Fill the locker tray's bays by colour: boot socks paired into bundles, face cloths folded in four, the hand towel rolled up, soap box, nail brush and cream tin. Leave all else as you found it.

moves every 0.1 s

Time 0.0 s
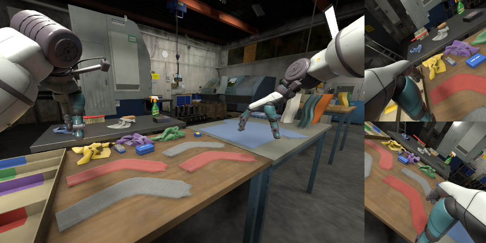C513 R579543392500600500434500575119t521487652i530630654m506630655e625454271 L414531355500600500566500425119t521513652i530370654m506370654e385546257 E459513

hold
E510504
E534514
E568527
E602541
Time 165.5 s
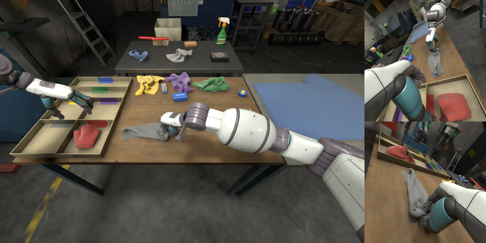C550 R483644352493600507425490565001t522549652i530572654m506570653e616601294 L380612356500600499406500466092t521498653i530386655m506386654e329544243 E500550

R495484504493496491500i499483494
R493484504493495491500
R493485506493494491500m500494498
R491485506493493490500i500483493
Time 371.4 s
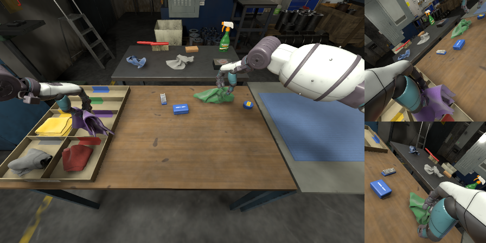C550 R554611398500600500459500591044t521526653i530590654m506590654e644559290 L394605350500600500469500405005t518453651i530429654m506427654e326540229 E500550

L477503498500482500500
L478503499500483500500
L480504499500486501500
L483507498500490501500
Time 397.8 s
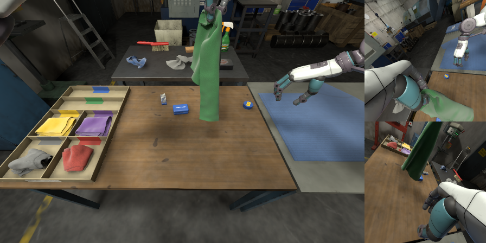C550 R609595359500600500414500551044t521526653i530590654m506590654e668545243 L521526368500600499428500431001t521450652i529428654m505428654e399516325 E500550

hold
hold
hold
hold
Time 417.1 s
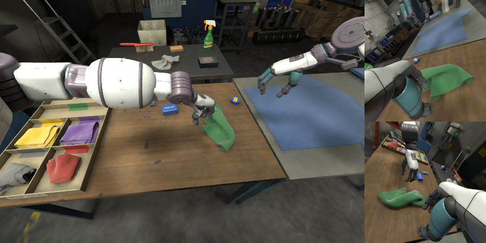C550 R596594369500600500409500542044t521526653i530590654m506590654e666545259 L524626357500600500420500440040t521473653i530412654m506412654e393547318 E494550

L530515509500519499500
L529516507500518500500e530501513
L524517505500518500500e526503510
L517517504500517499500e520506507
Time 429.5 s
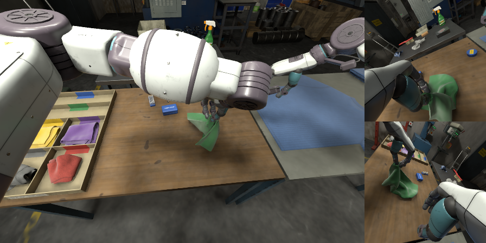C551 R596595369500600500409500542044t521526653i530590654m506590654e666545260 L530602341500600500541500409000t518451652i531432654m506429655e427532329 E494550

L511500504500484500500i498516494e530475503
L510500504500484500500e529476502
L509498505500485500500m500510495e528477500
L508498504500488501500t507475490i499516493m500511495e523480499
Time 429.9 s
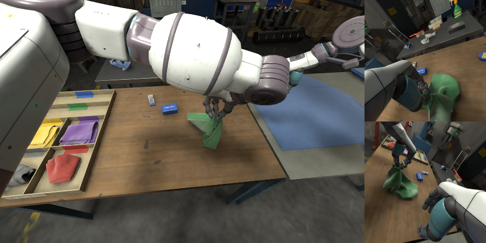C551 R596594369500600500409500542044t521526653i530590654m506590654e666545259 L534601343501600500560500420000t516452652i530433654m505429655e438521329 E494550

L506499503500491501500e518486499
L503500501500495500500e510492499
hold
hold
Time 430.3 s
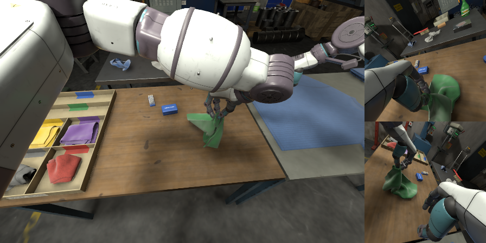C551 R596594369500600500409500542044t521526653i530590654m506590654e666545259 L535601343501600500565500424000t516451652i531434654m505429654e443518329 E494550

hold
hold
hold
hold
hold
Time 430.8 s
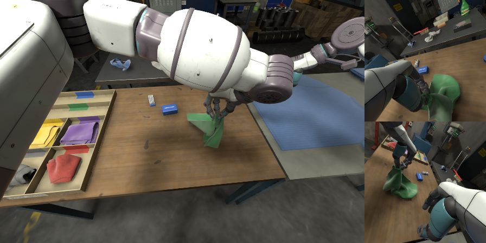C551 R596594369500600500409500542044t521526653i530590654m506590654e666545259 L535601343501600500565500424000t516451652i531434654m505429654e443518329 E494550

hold
hold
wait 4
R499501497500502500500 L498507504500503500500
R498502494500505500500 L495515509500506500500
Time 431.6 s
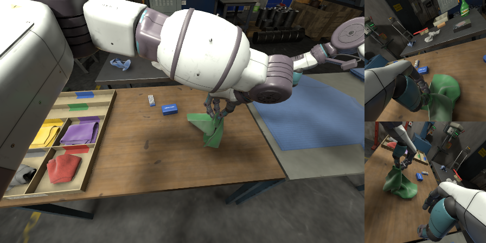C551 R595594369500600500410500543044t521526653i530590654m506590654e666545259 L535602344501600500563500423000t516451652i531433654m505429654e442518329 E494550

R497503491500509500500 L490523514500510500500
R496504490500511500500 L488525517500514500500
R495506489500511500500 L488524516500516500500e479505499
R495507489501511500500 L490521514501516500500e480503498
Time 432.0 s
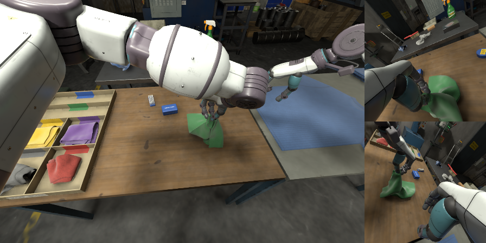C551 R594596365500600500416500555044t521526653i530590654m506590654e668543253 L531611350500600499549500413000t517452652i531433654m505429654e436522329 E494550

R495507490501511500500 L492518513501517500500t507475490e479502498
R495504491501511500500 L492515513501518499500e476502497
R494508491500511500500 L491516511500519499500e475504496
R495504492500511500500 L491511511500518499500
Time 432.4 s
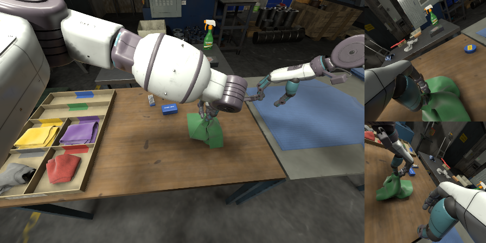C551 R592598361500600500426500567044t521526653i530590654m506590654e669541248 L527618355499600500526500404000t518452652i531433654m505430654e427523328 E494550

R494506491500511500500 L492511509500518499500
R494509489500510500500 L492513508500518499500
R496506491500510500500 L492510509500519499500e477501495
R495506492500511501500 L493509509500519499500e477499494
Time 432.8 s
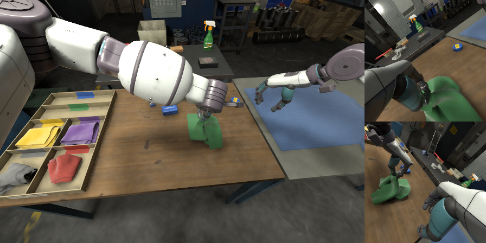C551 R590602357501600500437500577044t521526653i530590654m506590654e670540244 L524623359500600500501500400000t519452652i531433654m505431654e418524327 E494550

R493507491500511500500 L492509508500518500500e478501494
R493504492501511500500 L492506510501518499500e478500493
R493508490500510500500 L492511508500518499500i498517493e479503494
R494506491500510500500 L492510509500518499500e480502494
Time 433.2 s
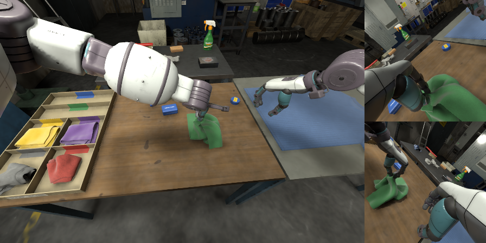C550 R587604354500600500449500586044t521526653i530590654m506590654e671539242 L521627363500600500476500403000t519452652i530433654m505431654e410524324 E494550

R493506491500510500500 L492508509500518499500e482500493
R493507491500510500500 L491509508500519499500
R491506490500510500500 L491507509500519499500t505474490
R491508489500510500500 L491511508499518500500
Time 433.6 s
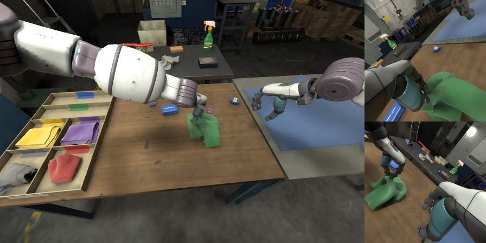C550 R584607350500600500462500593044t521526653i530590654m506590654e671539242 L518631366500600500452500412000t520452652i529432654m505432654e404525322 E494550

R490506490500510500500 L492509509499518500500
R491506491500510500500 L493508510500518499500i500519492e498489498
R491507491500510500500 L493509509500518499500e501487499
R492506490500509499500 L492507509500518500500t504474489m502508496e501490499
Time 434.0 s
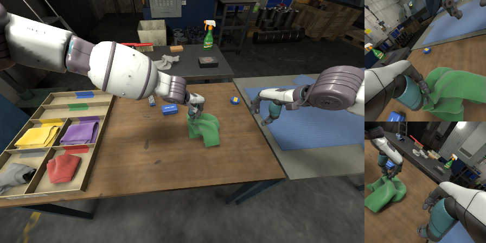C551 R580609346500600500476500597044t521526653i530590654m506590654e671540242 L515634369500600500432500427000t521452653i531432655m505432654e403520321 E494550

R491504490500509499500 L492505508499518500500e501492499
R490504490500510500500 L492506507499518499500e504492500
R491505491500508500500 L494507506499515499500e506494501
R494503494500506500500 L496502506500511500500
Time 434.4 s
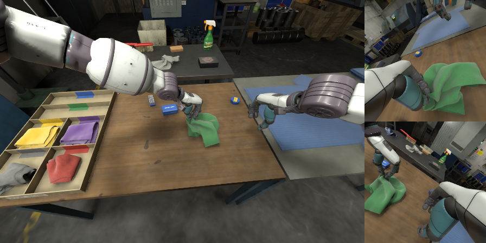C551 R577611342500600501489499599044t521526653i530590654m506590654e671541244 L512637373500600500416500445000t522452653i531432655m506433654e404517321 E494550

R497503497 L498501503
L499502501500502500500
hold
hold
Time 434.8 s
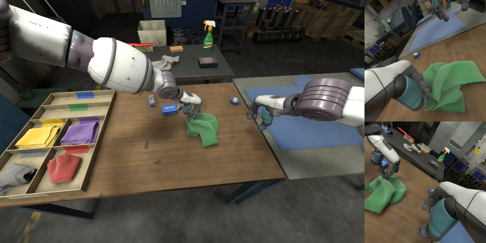C551 R576612342500600500491500600044t521526653i530590654m506590654e670542245 L511638374500600500414500450000t522452653i531432655m506433653e405517321 E494550

hold
R493502499501503500500
R486505499502507499500t500501500i500499500
R476508499504511499500t500503500m500499500 L500500500
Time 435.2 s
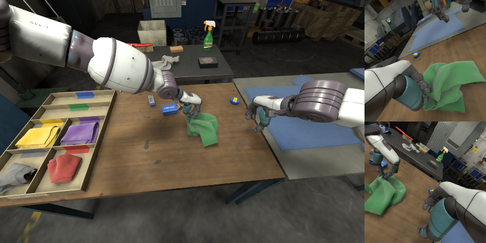C550 R573613342500600502495498600044t521526653i530590654m506590654e669544248 L511638374500600500414500450000t522452653i531432655m506433653e405517322 E494550

R470510500506514499500t500501500
R465512499507516499500t500502500
R464513498506516498500t500500501i500499500m500499500
R464514498506516498500t500502500e469540557
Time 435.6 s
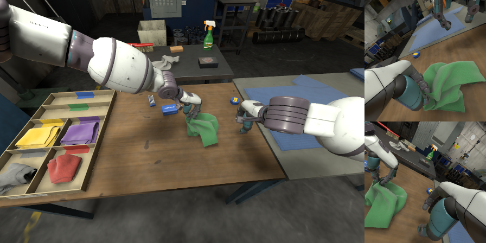C550 R561617342502600509516490598040t522528653i530589654m506589654e663557265 L511637374500600500414500450000t522452653i531432655m506433653e405517321 E494550

R465515499507516498500t500499500e464541557
R465517500507516498500e457545556
R465518501506516497500t500499500e452546552
R473515501504511497500
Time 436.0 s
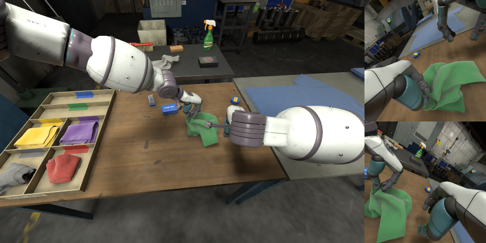C551 R547623341507598517537481591040t521527653i530588654m506588654e647572286 L511637373500600500414500450000t522452653i531432655m506433653e404516321 E494550

R483509500503506498500
R491507499501504498500
R492505499501503499500
R492505500501503499500
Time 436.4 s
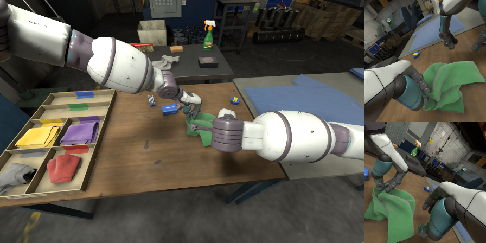C550 R542626342510598519543478588040t521527653i530588654m506588654e639580293 L511637374500600500414500450000t522452653i531432655m506433653e405517321 E494550

R492505500501503499500e488507511
R492505500501503499500e487503513
R491505500501503499500e487498515
R489505500e485483523
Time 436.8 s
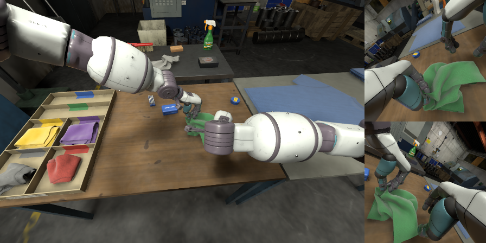C551 R539628342512597521547476585040t521527653i530588654m506588654e634581298 L511637373500600500414500450000t522452653i531432655m506433653e405516321 E494550

R489506500501502499500e483465533
R492506500502503499500e480452538
R493507500502505499500e473447541
R493510500501507499500e465450541
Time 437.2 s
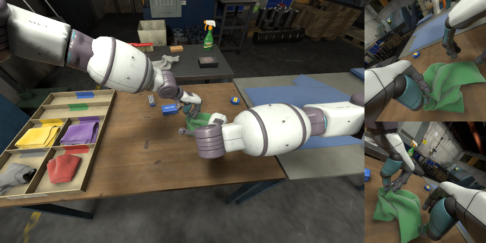C551 R535631342514596523550473582040t521527653i530588654m506588654e626565312 L511637373500600500414500450000t522452653i531432655m506433653e405517321 E494550

R492510501501507498500e460456538
R491510500502507498500e457463534
R494512500501506498500e465477524
R497516499e479495512
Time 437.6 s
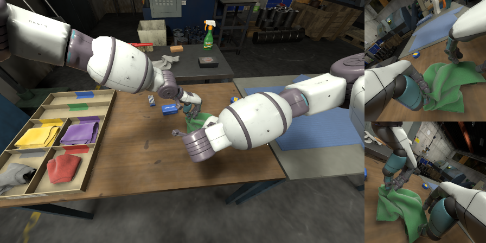C551 R533635342518595525556469577040t521527653i530588654m506588654e611550325 L511637373500600500414500450000t522452653i531432655m506433653e405516321 E494550

R499517500e491507504
R499517499500500500500e494510502
R499514499
R499510499
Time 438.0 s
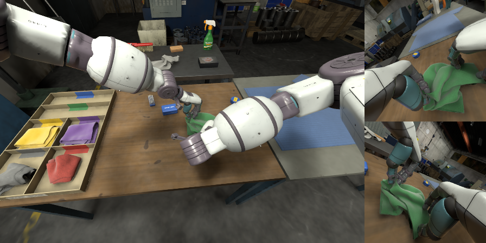C551 R532642342519595525557469576040t521527653i530588654m506588654e608553326 L511637373500600500414500450000t522452653i531432655m506433653e404516321 E494550

R499507499
hold
hold
hold
hold
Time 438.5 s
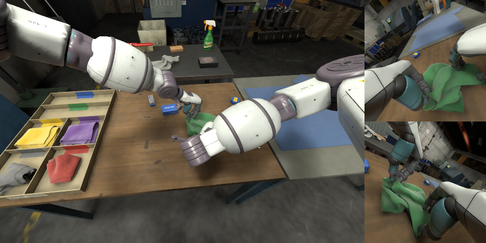C550 R532644342519595525557469576040t521527653i530588654m506588654e608554327 L511637373500600500414500450000t522452653i531432655m506433653e405516321 E494550

R500501500
hold
Ri500500501
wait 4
R500501500i499499499
hold
hold
hold
Ri501500500
R497501499
R494501498
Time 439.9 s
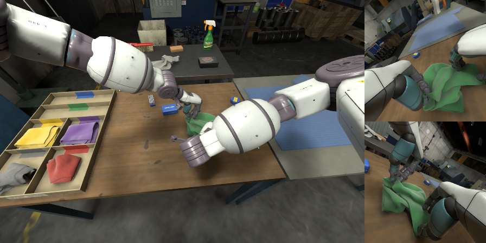C550 R532644341519595525557469576040t521528653i530589655m506589654e607555327 L511637373500600500414500450000t522452653i531432655m506433653e405516321 E494550

R490501498
R488502498
R487503497t499500500m499500500
R487503496i500499500
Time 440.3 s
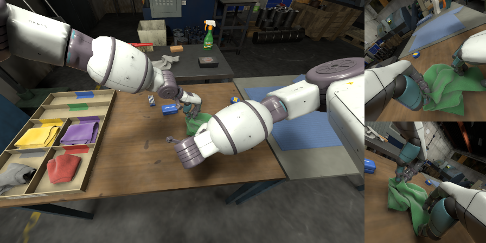C550 R527644340519595525557469576040t521528653i530589655m505589654e603557328 L511637373500600500414500450000t522452653i531432655m506433653e405516321 E494550

R487502497
R487502497
R486503497t501498500m501500500
R486503497
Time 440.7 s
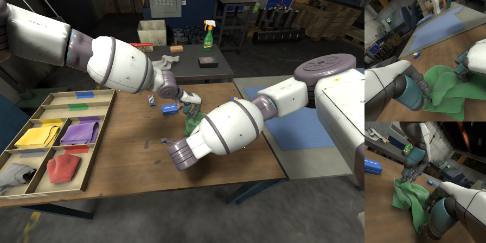C550 R522645339519595525557469576038t520530653i530589655m505589654e596557332 L511637373500600500414500450000t522452653i531432655m506433653e405516321 E494550

R486503497i500498500
R487503497t501496501
R486503496t502495501m500499500
R487503497
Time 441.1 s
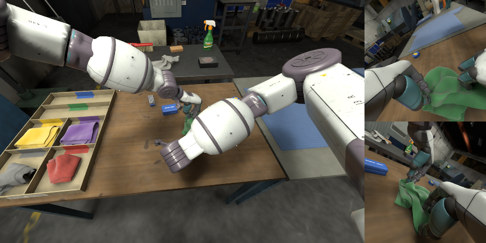C550 R516645338519595525557469576038t521530653i530589655m506589654e588555335 L511637373500600500414500450000t522452653i531432655m506433653e404517321 E494550

R489503497t502494501
R492504498i500497499
Rt501493501
hold
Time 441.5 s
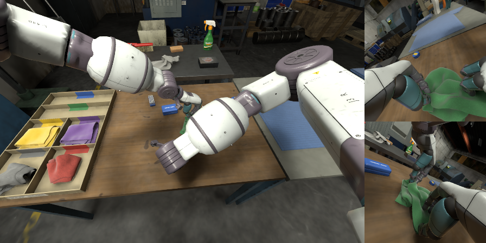C550 R514645337519595525557469576038t521530653i530588654m506589654e583554336 L511637373500600500414500450000t522452653i531432655m506433653e405517321 E494550

Rt501492502
hold
Ri500499500e493492503
Rt501491501
R500504501498500501500t501490501
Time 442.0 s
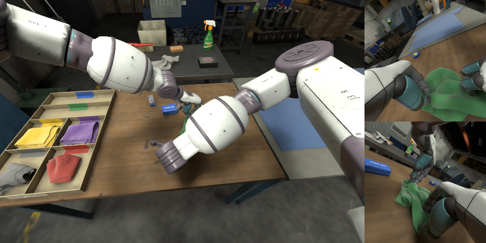C550 R514645337519595525557469576038t521529653i530588654m506588654e582551337 L511637373500600500414500450000t522452653i531432655m506433653e405516321 E494550

R501505501495500503500
R502505502493500505500t501490501
R502505501492500506500
R502505501492500506500i500499501m500499501
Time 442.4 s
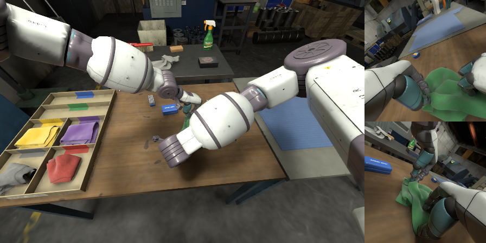C550 R514645337513598517559478578042t522526654i530588654m506588654e588550335 L511637373500600500414500450000t522452653i531432655m506433653e404516321 E494550

R502505502492500505500
R502505502494500504500
Rt499499500
Rt499502499
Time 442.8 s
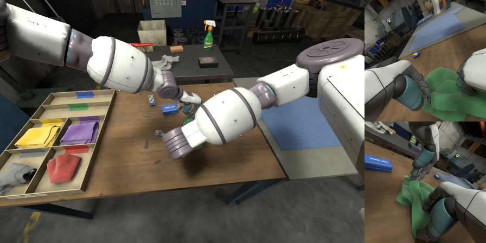C550 R514645338509599511560486579046t522521654i530587655m506588655e593548334 L511637374500600500414500450000t522452653i531432655m506433653e405517321 E494550

R500507500498499501500t499503499
Rt499505499i500501500
Rt500504500m500501500
Rt500504500
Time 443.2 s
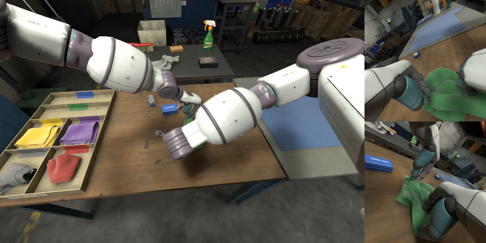C550 R514645338508599511559486579042t521526653i530588655m506588654e593548334 L511637374500600500414500450000t522452653i531432655m506433653e405516321 E494550

hold
R501505500m501500500
R501504500
R501504500i500500499
R500504500
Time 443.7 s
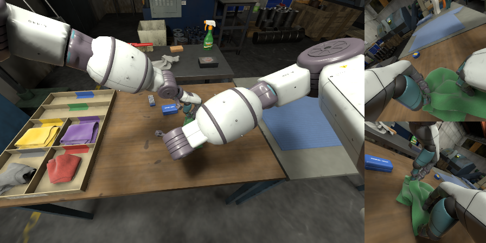C550 R514645337508599511559486579040t522527653i530588654m506588654e593548334 L511637373500600500414500450000t522452653i531432655m506433653e405516321 E494550

R500503500m500500501
hold
Ri500500501
R500503500i500502501
Rt500503500i500498501m500497500
Rt500502500i500499500m500499500
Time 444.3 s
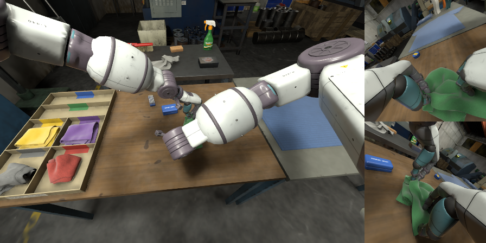C550 R514644337508599510559487580039t522529653i530589655m506588655e594548334 L511637373500600500414500450000t522452653i531432655m506433653e405516321 E494550

Rt500510498i500494499m500496499
R500502500t501518496i500488498m500493498
R500502500t502525493i500483496m500490497
R500503500t502520494i500484496m500491498
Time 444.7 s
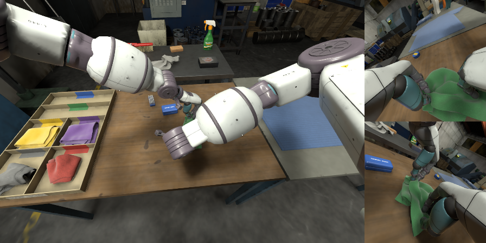C550 R514644337508599510559487580008t523550648i530577652m506580652e594548333 L511637373500600500414500450000t522452653i531432655m506433653e405516321 E494550

Rt501514496i500487497m500493499
R500502500t500506499i500492498m500495500
Rt501508497i500490497m500494499
Rt500507498i500491498m500494499
Rt500509497i499489497m500494499
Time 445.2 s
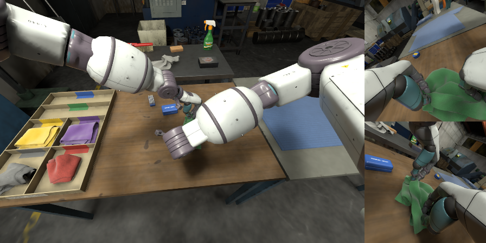C550 R514644337508599510559487580001t523553649i530574653m506575653e594548333 L511637373500600500414500450000t522452653i531432655m506433653e405516321 E494550

Rm500494499
Rt501513495i500487496m500493498
Rm500493498
Rt501514495i500486496m501493498
Ri499486495m501493497
Rt501515494m501493497
Rt501516494i500485495m500492498
Ri500485495
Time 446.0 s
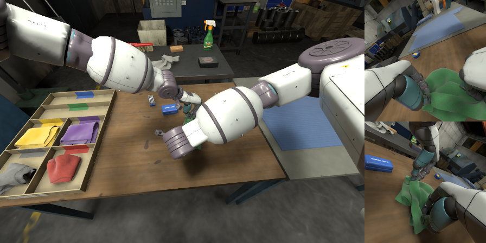C550 R514644337508599510559487580000t524553650i530573654m506572653e594548333 L511637373500600500414500450000t522452653i531432655m506433653e405516321 E494550

R501502499
Rt501517493i499484494m500492497
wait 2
Rt501518492i500484494
R500502500
R500500500499500501500 L500498499e496503499
